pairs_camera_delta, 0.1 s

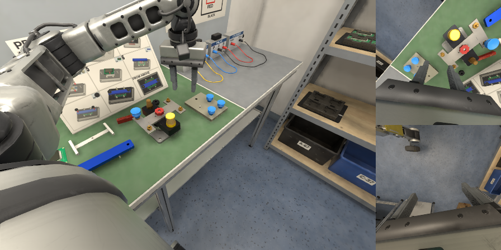R 482 188 122, 0 69 72, 39 -66 64, 110. L -11 -116 490, 1 71 71, -98 -14 15, 46. Base. Head 36 46. Camera 425, 0 -70 -72

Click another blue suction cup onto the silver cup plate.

R: position x=+0 y=+0 z=+0 rotation rx=+0.0 ry=-0.1 rz=+0.1 | L: position x=+61 y=+16 z=+47 rotation rx=+0.5 ry=+2.8 rz=+2.9 | base forward=+0 left=+0 turn_left=+0.0 | head pan=-0.1 tilt=+0.0
